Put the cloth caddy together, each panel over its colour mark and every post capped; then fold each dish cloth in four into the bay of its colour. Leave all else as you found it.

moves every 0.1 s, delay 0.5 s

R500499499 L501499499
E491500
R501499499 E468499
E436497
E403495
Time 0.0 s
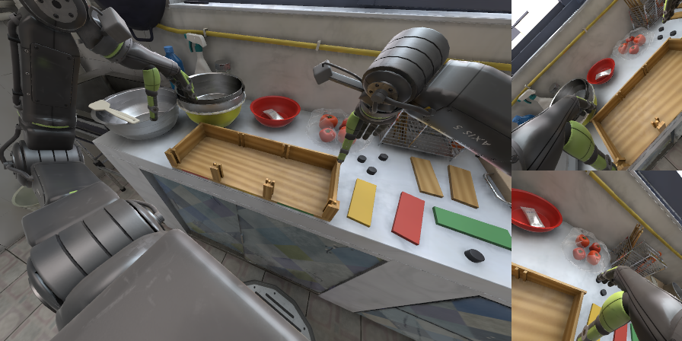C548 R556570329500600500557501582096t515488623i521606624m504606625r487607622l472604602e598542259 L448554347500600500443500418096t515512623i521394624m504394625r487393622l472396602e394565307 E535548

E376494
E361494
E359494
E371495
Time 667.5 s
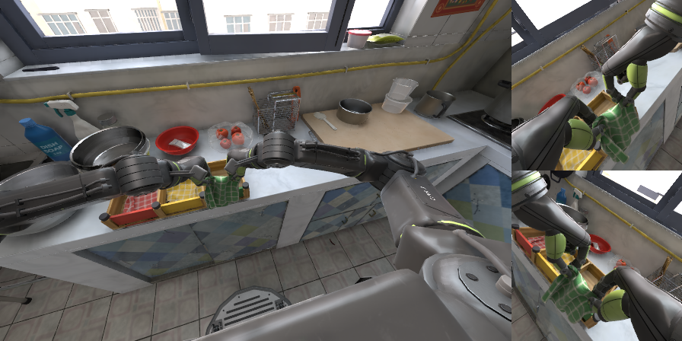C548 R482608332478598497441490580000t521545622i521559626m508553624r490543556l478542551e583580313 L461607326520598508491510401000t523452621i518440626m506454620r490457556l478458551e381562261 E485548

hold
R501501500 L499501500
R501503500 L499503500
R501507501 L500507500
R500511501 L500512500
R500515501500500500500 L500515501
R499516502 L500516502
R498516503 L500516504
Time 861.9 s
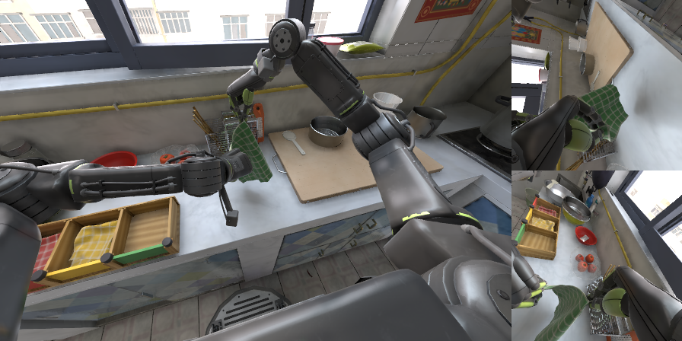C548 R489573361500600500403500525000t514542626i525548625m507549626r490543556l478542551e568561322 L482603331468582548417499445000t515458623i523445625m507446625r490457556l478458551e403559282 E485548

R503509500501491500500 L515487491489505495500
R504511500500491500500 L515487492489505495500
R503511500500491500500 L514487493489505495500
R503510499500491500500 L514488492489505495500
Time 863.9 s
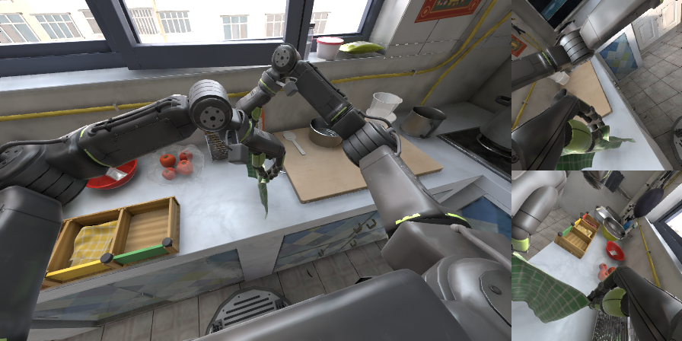C548 R494587363500600500402500480000t514542626i525547625m507550626r490543556l478542551e565567322 L506586318500600500406500467000t515458623i523445625m507446625r490457556l478458551e413555288 E485548

hold
hold
hold
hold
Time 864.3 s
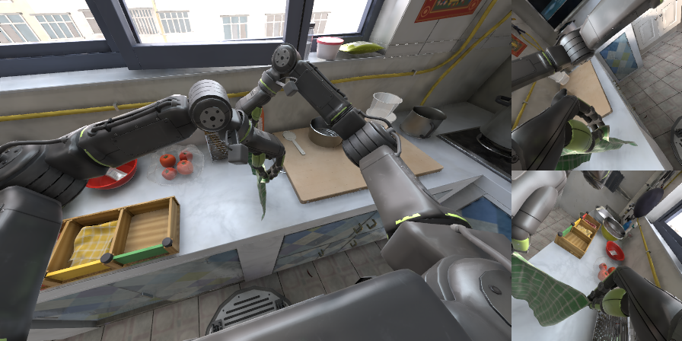C548 R494587363500600500402500480000t514542626i525547625m507550626r490543556l478542551e565567322 L506586318500600500406500467000t515458623i523445625m507446625r490457556l478458551e413555288 E485548

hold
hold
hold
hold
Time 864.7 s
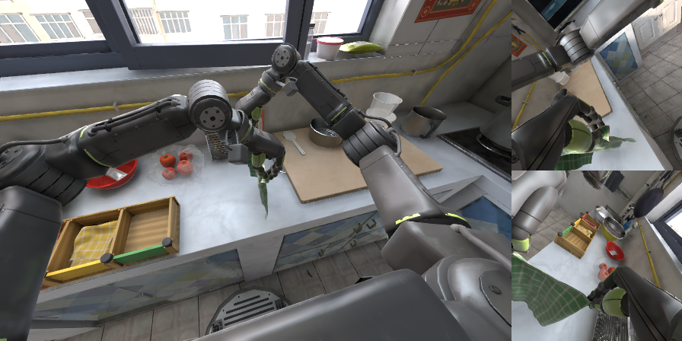C548 R494587363500600500402500480000t514542626i525547625m507550626r490543556l478542551e565567322 L506586318500600500406500467000t515458623i523445625m507446625r490457556l478458551e413555288 E485548

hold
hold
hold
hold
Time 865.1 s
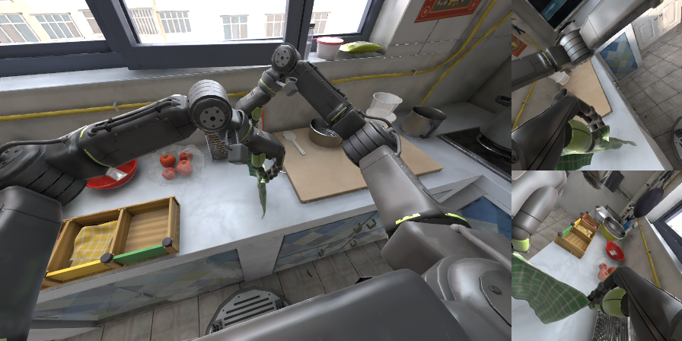C548 R494587363500600500402500480000t514542626i525547625m507550626r490543556l478542551e565567322 L506586318500600500406500467000t515458623i523445625m507446625r490457556l478458551e413555288 E485548

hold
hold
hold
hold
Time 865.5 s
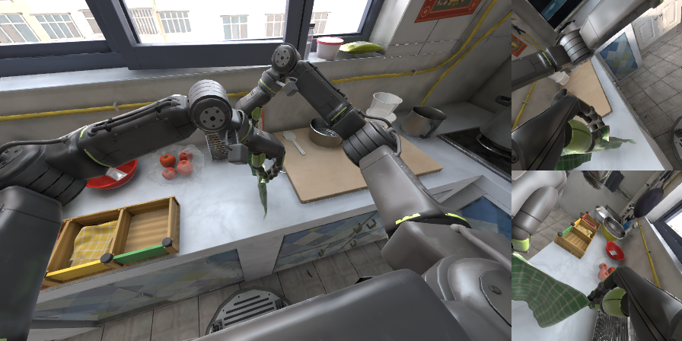C548 R494587363500600500402500480000t514542626i525547625m507550626r490543556l478542551e565567322 L506586318500600500406500467000t515458623i523445625m507446625r490457556l478458551e413555288 E485548

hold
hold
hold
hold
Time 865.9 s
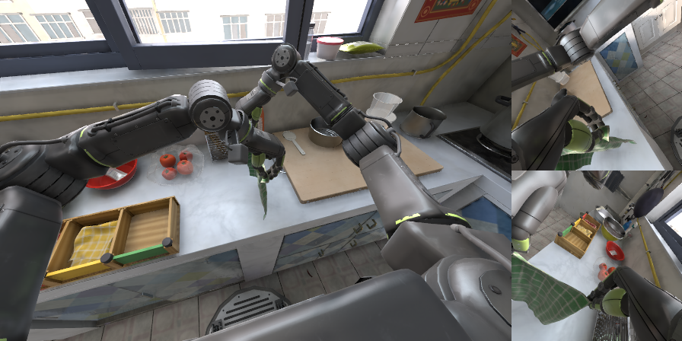C548 R494587363500600500402500480000t514542626i525547625m507550626r490543556l478542551e565567322 L506586318500600500406500467000t515458623i523445625m507446625r490457556l478458551e413555288 E485548

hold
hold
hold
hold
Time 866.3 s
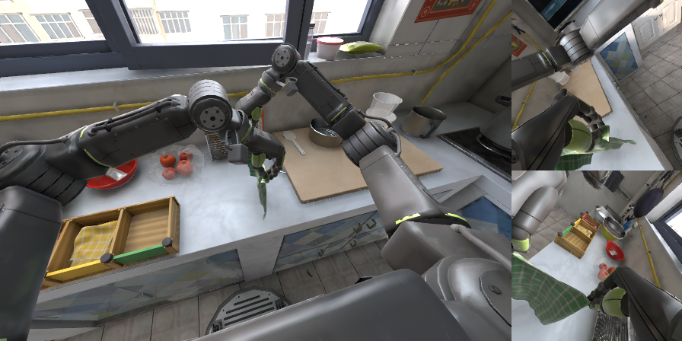C548 R494587363500600500402500480000t514542626i525547625m507550626r490543556l478542551e565567322 L506586318500600500406500467000t515458623i523445625m507446625r490457556l478458551e413555288 E485548

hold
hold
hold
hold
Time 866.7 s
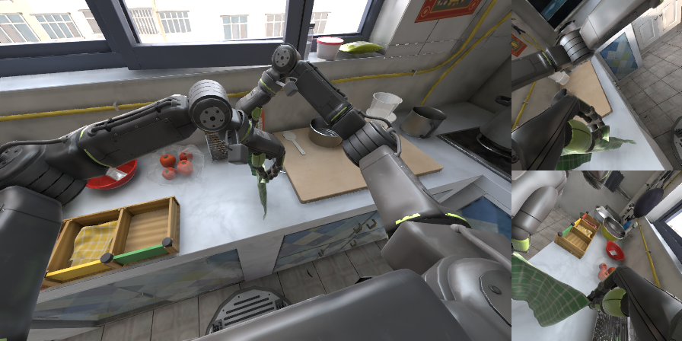C548 R494587363500600500402500480000t514542626i525547625m507550626r490543556l478542551e565567322 L506586318500600500406500467000t515458623i523445625m507446625r490457556l478458551e413555288 E485548

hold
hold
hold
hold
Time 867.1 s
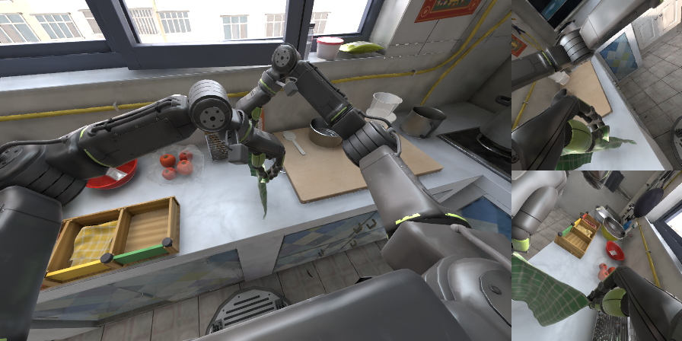C548 R494587363500600500402500480000t514542626i525547625m507550626r490543556l478542551e565567322 L506586318500600500406500467000t515458623i523445625m507446625r490457556l478458551e413555288 E485548

R500499499 L500499498
L500499498500501500500
R500500500500499500500 L501499498
R501500501 L501499498500501500500
R501499501501499500500 L502500497500501500500
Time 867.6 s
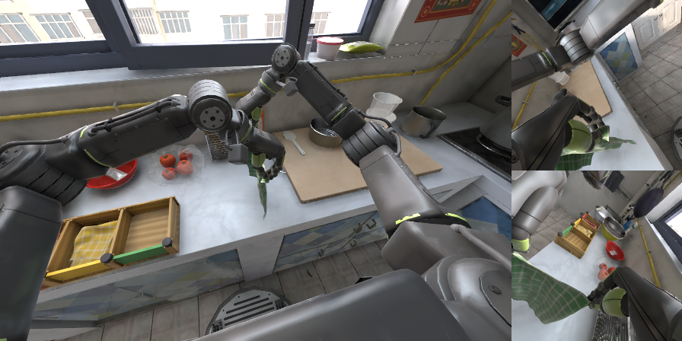C548 R494587363500600500402500480000t514542626i525547625m507550626r490543556l478542551e565567322 L506586318500600500406500467000t515458623i523445625m507446625r490457556l478458551e413555288 E485548

R501499501501498500500 L502500497500501500500
R501499501 L502500497500502500500
R501499501500499500500 L502499497
L502499497
